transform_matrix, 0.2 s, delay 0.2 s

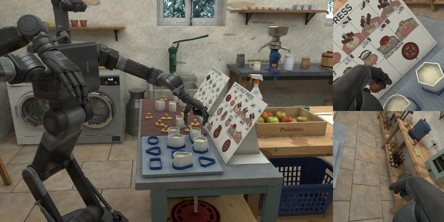R 371 -361 362, 0 0 -100, 100 0 0, 96, tips 15 -12 123, 21 106 124, 4 106 125, -13 107 122, -28 104 102. L 573 202 117, 2 -1 -100, -93 -36 -1, 68, tips 15 -5 124, 24 -88 126, 6 -88 125, -10 -41 64, -21 -39 59. Base. Camera 1005 -965 587, -42 85 -32, 89 45 0
right matrix: -0.001 1.000 -0.001 0.371 1.000 0.001 0.000 -0.361 0.000 -0.001 -1.000 0.362; gripper: 0.096; thumb: 0.015 -0.012 0.123; index: 0.021 0.106 0.124; middle: 0.004 0.106 0.125; ring: -0.013 0.107 0.122; little: -0.028 0.104 0.102
left matrix: 0.358 -0.933 0.017 0.573 -0.933 -0.359 -0.008 0.202 0.014 -0.013 -1.000 0.117; gripper: 0.068; thumb: 0.015 -0.005 0.124; index: 0.024 -0.088 0.126; middle: 0.006 -0.088 0.125; ring: -0.010 -0.041 0.064; little: -0.021 -0.039 0.059
base: 0.000 0.000 0.000

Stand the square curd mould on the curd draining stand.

right matrix: 0.000 1.000 -0.001 0.371 1.000 0.000 -0.001 -0.361 -0.001 -0.001 -1.000 0.362
left matrix: 0.153 -0.988 0.003 0.504 -0.988 -0.153 -0.009 0.282 0.010 -0.002 -1.000 0.116; ring: -0.010 -0.040 0.065; little: -0.021 -0.039 0.060
